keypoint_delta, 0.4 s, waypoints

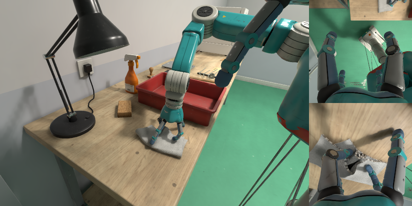R 75 406 464, -4 100 -5, 67 -1 -74, 46, tips 0 -33 122, 86 0 116, 0 27 121, -89 0 115. L 152 61 185, 0 100 0, -24 0 97, 126, tips 0 73 123, 73 0 123, 0 -73 123, -73 0 123. Camera 422, 2 50 86, 100 -5 0

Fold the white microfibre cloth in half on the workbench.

R500503500503499498496500504t500504501i504500497m500499500r503500501 L500500500
